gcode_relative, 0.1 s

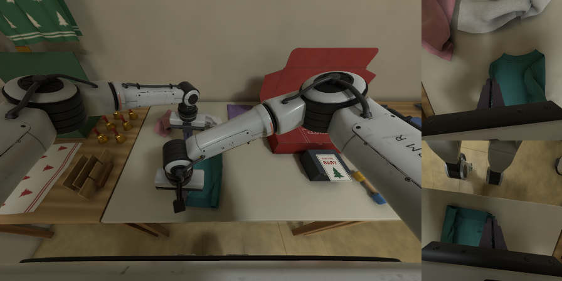R 318 100 36, 0 11 -99, 1 99 11, 4. L 549 102 45, 0 11 -99, -1 -99 -11, 3. Base. Head 0 50. Camera 147 0 550, 64 0 -77, 0 -100 0

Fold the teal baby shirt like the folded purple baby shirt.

T1 G91 G1 X0.2 Y-3.1 Z0.0 A0.9 B0.0 C0.0 S2.2
T2 G91 G1 X-0.3 Y-5.6 Z0.0 A0.9 B0.1 C0.0 S3.5
